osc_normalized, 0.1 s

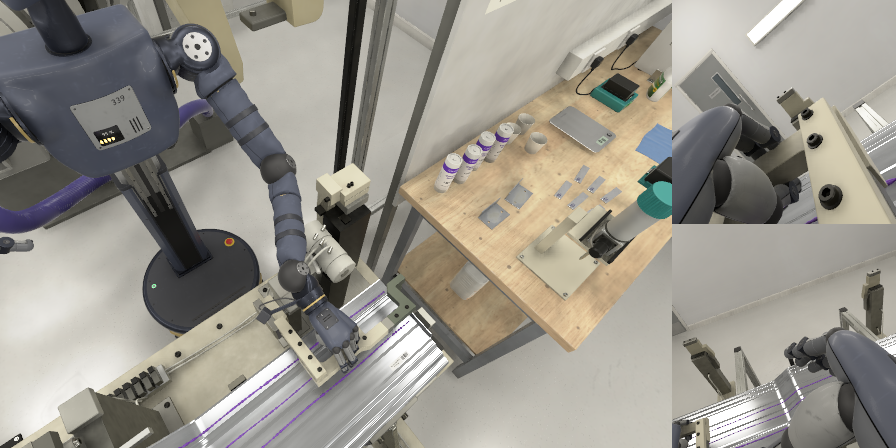R 505 -228 813, 45 64 -62, 84 -55 4, 96, tips 15 -12 123, 21 106 124, 4 106 125, -13 107 122, -28 104 102. L 800 127 429, 60 1 -80, -80 -1 -60, 0, tips 17 -39 121, 23 -55 124, 5 -47 122, -11 -44 56, -22 -42 51. Camera 887 -39 1271, -38 38 -84, 62 78 7

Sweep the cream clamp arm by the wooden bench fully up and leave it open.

[-0.002, -0.005, -0.001, 0.000, 0.000, 0.000, -1.00, 0.000, 0.000, 0.000, 0.000, 0.000, 0.000, 0.000, 0.000, 0.000, 0.000, 0.000, 0.000, 0.000, 0.000, 0.000, -0.044, -0.001, 0.093, 0.001, -0.117, -0.001, 1.00, 0.000, 0.000, 0.000, 0.000, 0.000, 0.000, 0.000, 0.000, 0.000, 0.000, 0.000, 0.000, 0.000, 0.000, 0.000]
